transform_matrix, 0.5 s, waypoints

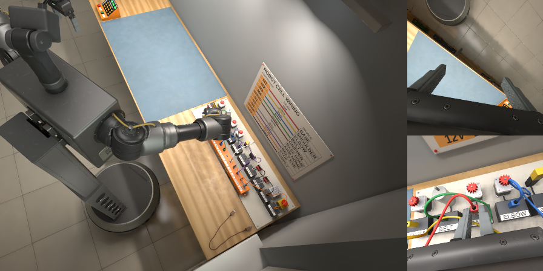R 646 -385 94, 60 -30 -74, -45 -89 0, 15. L 368 436 512, 0 0 -100, 0 100 0, 110. Base. Camera -103 -585 1360, 42 18 -89, 59 -80 11
right matrix: 0.663 -0.451 0.598 0.646 -0.336 -0.892 -0.302 -0.385 0.669 -0.001 -0.743 0.094; gripper: 0.015
left matrix: -1.000 -0.001 0.000 0.368 -0.001 1.000 0.000 0.436 0.000 0.000 -1.000 0.512; gripper: 0.110
base: 0.000 0.000 0.000

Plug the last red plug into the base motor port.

right matrix: 0.663 -0.451 0.598 0.646 -0.335 -0.893 -0.301 -0.385 0.669 -0.001 -0.743 0.078; gripper: 0.000
left matrix: -1.000 -0.002 0.000 0.368 -0.002 1.000 0.000 0.436 0.000 0.000 -1.000 0.512
